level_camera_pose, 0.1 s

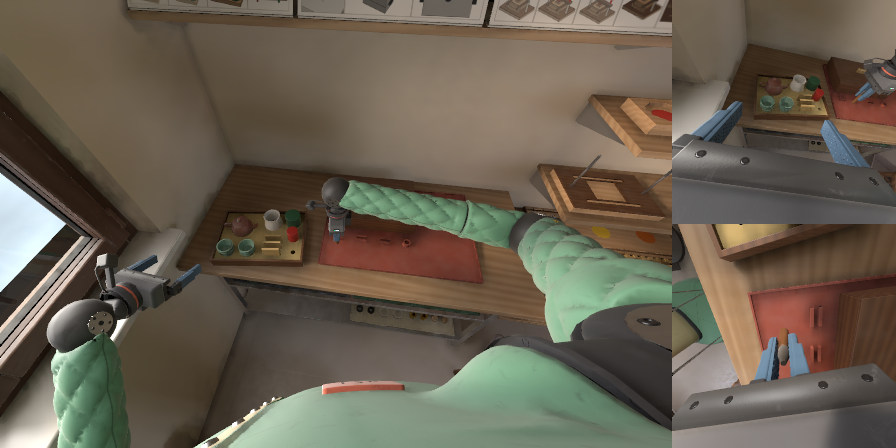R 4 755 534, 0 100 0, 2 0 100, 14. L -394 579 320, 19 50 84, 98 0 -22, 110. Base. Head -13 52. Camera 866, 0 79 61, 100 0 0
R501689383500600500502500600014 L401645330519550584598500478110 B500500500 E500500

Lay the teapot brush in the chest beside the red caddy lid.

R491688382500600500502500600010 E501500
